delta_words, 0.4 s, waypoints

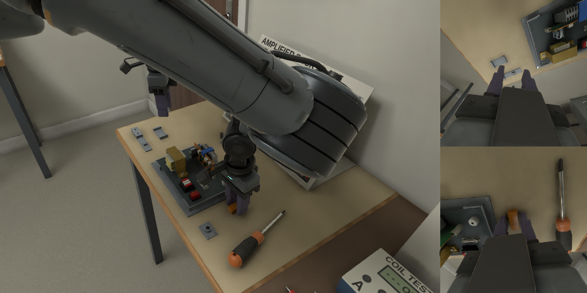R 43 614 527, -1 100 0, 61 1 -79, 30. L -160 498 790, 1 100 0, -5 0 -100, 40. Base. Camera 630, 0 63 78, 100 0 0

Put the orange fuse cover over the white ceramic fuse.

R right 1 close 12 L right 0 B500500500
